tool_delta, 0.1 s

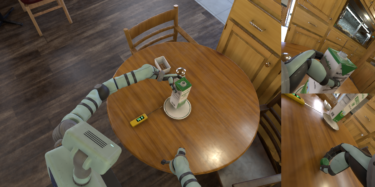R 194 1308 393, 0 100 0, 40 0 91, 19, tips 14 22 104, 20 54 105, 6 53 105. L 208 1109 720, 55 26 -79, -82 0 -57, 62, tips 11 -1 104, 18 -76 106, 3 -76 106. Camera 1320, -1 85 52, 100 1 0

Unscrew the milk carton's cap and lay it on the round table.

R500500501500500500485t502522493i498489496m500491496 L501501501500500500485t503477499i500515500m500507499
